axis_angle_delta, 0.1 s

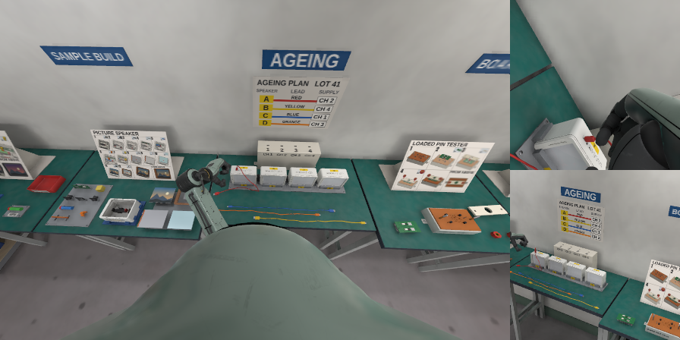R 571 136 961, 9 -47 -88, 99 0 10, 18, tips 22 30 129, 23 82 131, 8 53 89, -13 48 79. Base. Camera 102 -1 1676, 58 -1 -81, -2 -100 0

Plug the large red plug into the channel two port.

position: -1.4 1.2 -3.1; rotation: 0.96 0.17 0.22 15.7; gripper: 1.8; thumb: 0.0 0.0 0.0; index: 0.0 0.0 0.0; middle: 0.0 0.0 0.0; ring: 0.0 0.0 0.0
base: 0.0 0.0 0.0
